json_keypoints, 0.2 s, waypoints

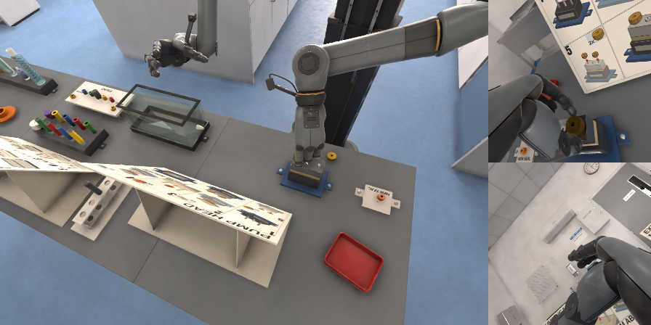R 472 -253 1078, 29 94 16, 84 -34 42, 96, tips 17 -13 122, 29 106 123, 6 107 125, -18 107 121. L 443 74 891, -1 1 -100, -81 -59 0, 17, tips 13 -23 123, 26 -69 124, 6 -44 70, -13 -40 62. Base. Camera 783 196 1420, -39 -37 -85, -58 81 -8
{"right": {"points": [436.6, -365.6, 1058.2, 423.1, -233.1, 1053.4, 520.7, -272.2, 1102.3], "thumb": [16.8, -12.6, 122.0], "index": [29.1, 106.0, 123.5], "middle": [5.6, 106.9, 124.6], "ring": [-18.0, 106.8, 121.1]}, "left": {"points": [443.8, 73.0, 1011.3, 428.0, 63.2, 891.3, 458.1, 85.1, 891.3], "thumb": [13.4, -22.8, 122.8], "index": [25.5, -69.0, 124.2], "middle": [5.6, -44.0, 69.9], "ring": [-13.2, -40.3, 61.9]}, "base": [0.0, 0.0, 0.000]}

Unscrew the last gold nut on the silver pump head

{"right": {"points": [437.6, -366.7, 1057.2, 424.2, -234.2, 1052.6, 521.9, -273.4, 1101.3]}, "left": {"points": [447.6, 73.7, 1011.3, 432.0, 78.1, 891.3, 461.7, 69.5, 891.2], "thumb": [16.7, -28.1, 123.8], "index": [24.6, -64.0, 125.1], "middle": [5.6, -44.0, 74.5], "ring": [-13.2, -40.3, 66.6]}, "base": [0.1, 0.2, 0.000]}
